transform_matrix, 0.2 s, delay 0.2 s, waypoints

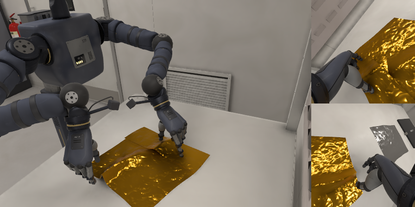R 467 -353 908, -10 24 -97, 48 -84 -25, 34, tips 15 13 124, 15 81 125, 6 43 74, -10 40 66, -21 39 59. L 598 -125 865, 1 -1 -100, -92 40 -2, 69, tips 15 13 123, 16 -98 126, 6 -44 74, -10 -40 66, -21 -39 60. Camera 884 -657 1381, -46 74 -49, 87 49 -8
right matrix: 0.871 0.482 -0.097 0.467 0.490 -0.839 0.237 -0.353 0.033 -0.254 -0.967 0.908; gripper: 0.034; thumb: 0.015 0.013 0.124; index: 0.015 0.081 0.125; middle: 0.006 0.043 0.074; ring: -0.010 0.040 0.066; little: -0.021 0.039 0.059
left matrix: -0.399 -0.917 0.013 0.598 -0.917 0.399 -0.008 -0.125 0.002 -0.015 -1.000 0.865; gripper: 0.069; thumb: 0.015 0.013 0.123; index: 0.016 -0.098 0.126; middle: 0.006 -0.044 0.074; ring: -0.010 -0.040 0.066; little: -0.021 -0.039 0.060

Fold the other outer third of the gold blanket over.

right matrix: 0.971 0.227 -0.073 0.466 0.238 -0.907 0.347 -0.351 0.013 -0.354 -0.935 0.898; gripper: 0.035; middle: 0.006 0.043 0.073; little: -0.022 0.039 0.058
left matrix: -0.399 -0.917 0.004 0.599 -0.917 0.399 -0.003 -0.125 0.002 -0.005 -1.000 0.864; gripper: 0.067; thumb: 0.015 0.012 0.123; index: 0.016 -0.096 0.126
